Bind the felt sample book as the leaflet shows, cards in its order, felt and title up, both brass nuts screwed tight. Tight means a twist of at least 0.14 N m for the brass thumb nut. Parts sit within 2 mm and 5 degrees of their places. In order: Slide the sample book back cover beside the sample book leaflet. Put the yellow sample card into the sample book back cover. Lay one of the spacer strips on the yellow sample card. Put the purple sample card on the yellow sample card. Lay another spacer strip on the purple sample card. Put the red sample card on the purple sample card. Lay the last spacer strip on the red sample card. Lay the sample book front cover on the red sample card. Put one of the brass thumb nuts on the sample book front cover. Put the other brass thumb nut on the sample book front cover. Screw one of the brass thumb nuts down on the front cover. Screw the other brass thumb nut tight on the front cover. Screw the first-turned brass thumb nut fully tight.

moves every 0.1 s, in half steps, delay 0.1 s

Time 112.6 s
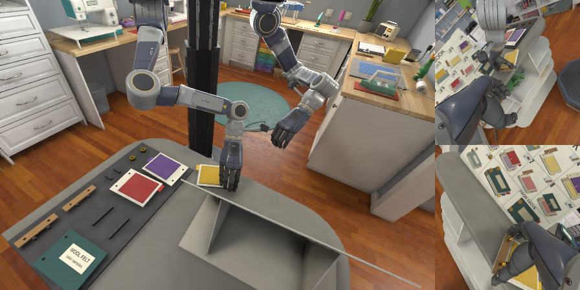C543 R526646362501600500492500400096t515486622i521605624m504606625r487601622l472601604e452576382 L572626392500600500583500555041t515481624i521425625m504426625r488425621l472424609e602596477

R485432503500502500500t500501500e487470485
R450448507500510502500l500501500e463478491
R413476510500518500500e435496500
R392494512500522500500l500501500e415508510
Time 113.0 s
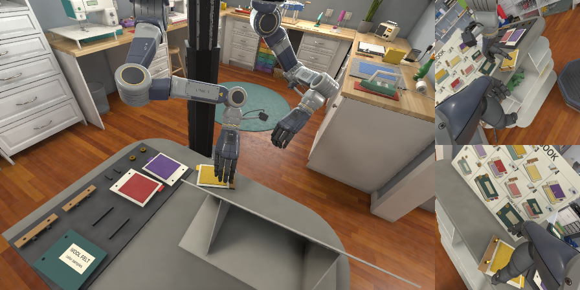C543 R516634363500600500485500401096t515487622i521605624m504606625r487607622l472603603e443572380 L573626392500600500583500555041t515481624i521425625m504426625r488425621l472424609e602596477

R386502513500524500500e411508518
R386502513500524500500e412504524
R388504513500524500500e413502528
R390502514502524500500e412498534
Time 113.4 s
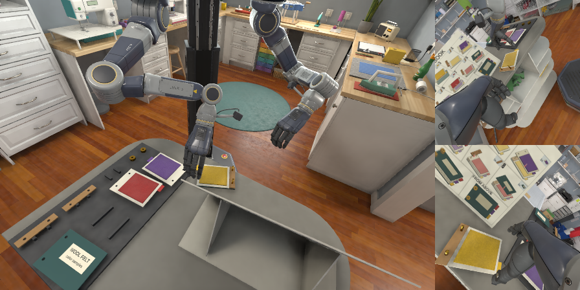C543 R495634365501600499470500405096t515487622i521605624m504606625r487607622l472604603e428573383 L572626392500600500583500555041t515481624i521425625m504426625r488425621l472424609e602596477

R388500513502524502500e413492541
R388500511500522502500e414488545
R396506511500520500500e420486548
R425518510500516500500
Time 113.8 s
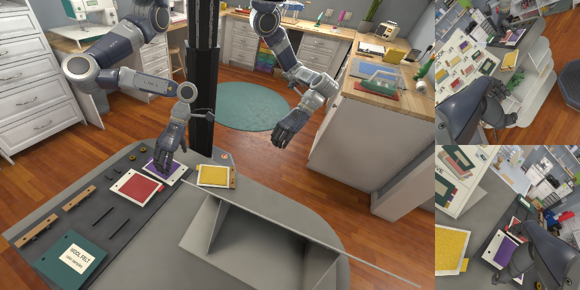C543 R468635368501600500452500412096t515487622i521605624m504606625r487607622l472604603e404571395 L572626392500600500583500555041t515481624i521425625m504426625r488425621l472424609e602596477

R458528506500510502500
R485524503
R496512501
R500506500
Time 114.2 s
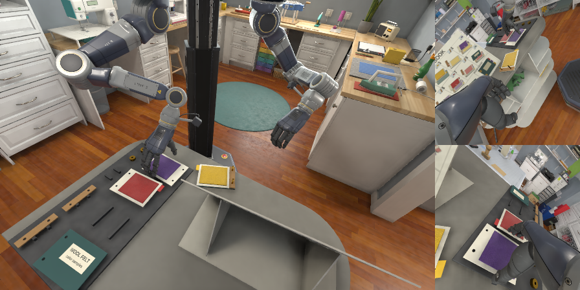C543 R463640368500600500448500414096t515487622i521605624m504606625r487607622l472604603e401572398 L572626392500600500583500555041t515481624i521425625m504426625r488425621l472424609e602596477

hold
hold
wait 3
R502500502
hold
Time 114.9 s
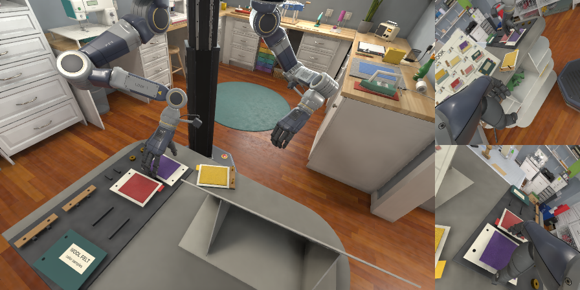C543 R463640368500600500448500414096t515487622i521605624m504606625r487607622l472604603e401572398 L572626392500600500583500555041t515481624i521425625m504426625r488425621l472424609e602596477

hold
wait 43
R501508504
R502518509
R502516509
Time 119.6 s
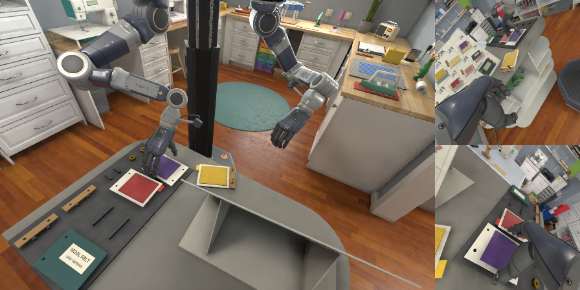C543 R463642369500600499448500414096t515487622i521605624m504606625r487607622l472604603e402573398 L572626392500600500583500555041t515481624i521425625m504426625r488425621l472424609e602596477

R501510504
hold
hold
R495500495
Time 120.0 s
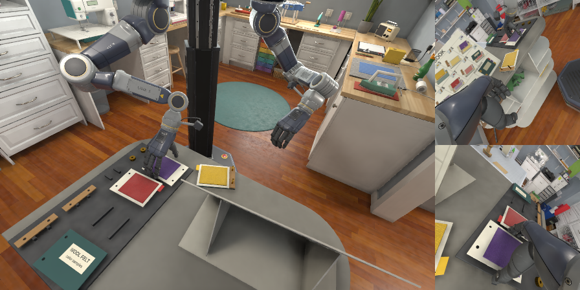C543 R464644369500600500448500414096t515487622i521605624m504606625r487607622l472604603e402574399 L572626392500600500583500555041t515481624i521425625m504426625r488425621l472424609e602596477

R492500490
R493504495
R500508502
R501510506e505500497
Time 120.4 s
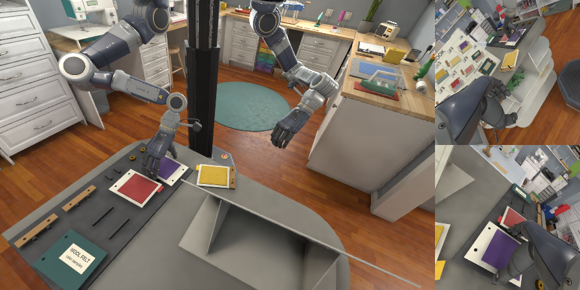C543 R463644368500600500448500414096t515487622i521605624m504606625r487607622l472604603e402573399 L572626392500600500583500555041t515481624i521425625m504426625r488425621l472424609e602596477

R501510504
hold
hold
hold
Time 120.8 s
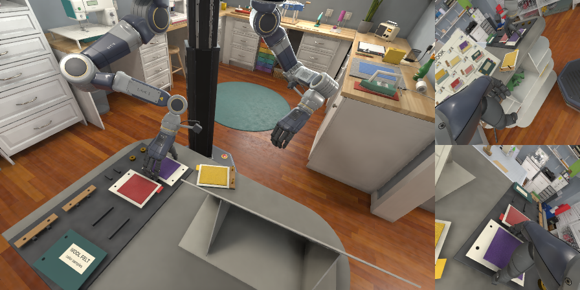C543 R463646368500600499448500414096t515487622i521606624m504606625r487607622l472604603e402574399 L572626392500600500583500555041t515481624i521425625m504426625r488425621l472424609e602595477

Rt500511502i500497501m500496500r500495500l500497502
Rt500512502i500496501m500495500l500496502
Rt500508502i500495501m500495500r500495500l500496502
Ri500497501m500499500r500499500
Rt500511502i500495501m500499500r500498500
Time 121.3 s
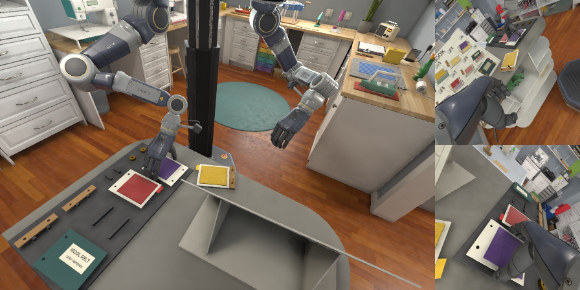C543 R463646368500600499448500414096t515491623i521604625m504603625r487603621l472599605e402574399 L572626392500600500583500555041t515481624i521425625m504426625r488425621l472424609e602595477

Rt500513502
R500500502t500512502i500495502
Rm500498501r500497501
Rm500497501
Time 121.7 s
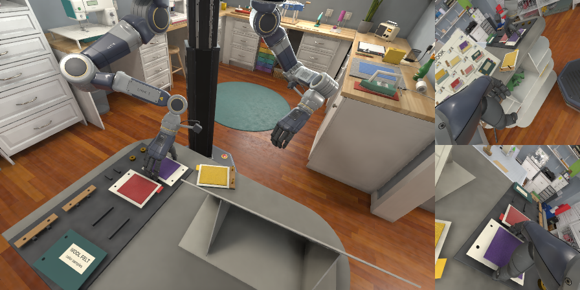C543 R463646368500600500448500414096t515493624i521605624m504605625r487604621l472599605e402574399 L572626392500600500583500555041t515481624i521425625m504426625r488425621l472424609e602595477

hold
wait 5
R500496502
R502490500
R500480500t499510502r501497501
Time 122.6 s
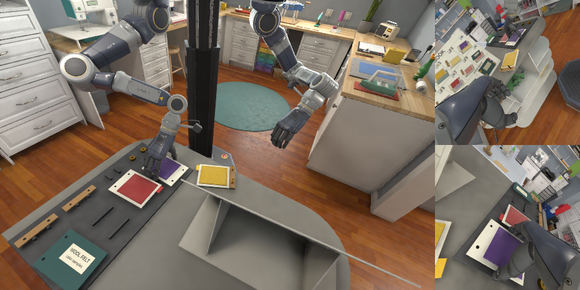C543 R463645368500600500448500414096t515493624i521605625m504604625r487604621l472599605e402574399 L572626392500600500583500555041t515481624i521425625m504426625r488425621l472424609e602595477

R500474502
R500474500
R500478500
R500486502r500498500
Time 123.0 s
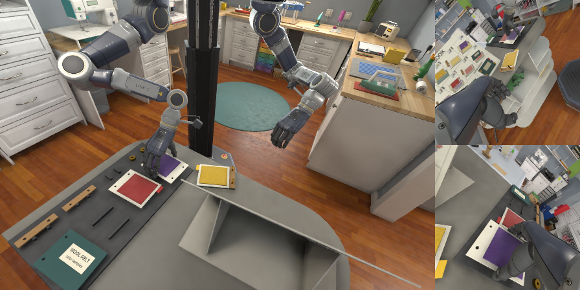C543 R463640368500600500448500414096t515492624i521604625m504604626r488604622l472599605e401572398 L572626392500600500583500555041t515481624i521425625m504426625r488425621l472424609e602595477

hold
hold
hold
R514494499500496500500
